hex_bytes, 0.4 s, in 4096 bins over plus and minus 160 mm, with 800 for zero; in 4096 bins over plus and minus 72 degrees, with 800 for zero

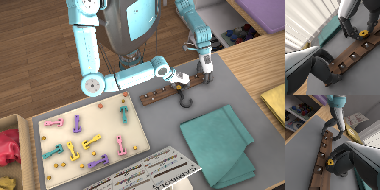R 146 850 521, 0 100 0, 100 0 1, 16, tips 15 30 124, 24 61 125, 6 61 125. L 273 864 591, 0 100 0, -38 0 93, 50, tips 15 -15 124, 21 -79 125, 5 -79 126. Base. Camera 880, -4 87 49, 100 5 0

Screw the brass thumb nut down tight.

7FF7FF800805807B89FCD800800800800800800800800800800800800800800800A28800800800800800800800800800800800800
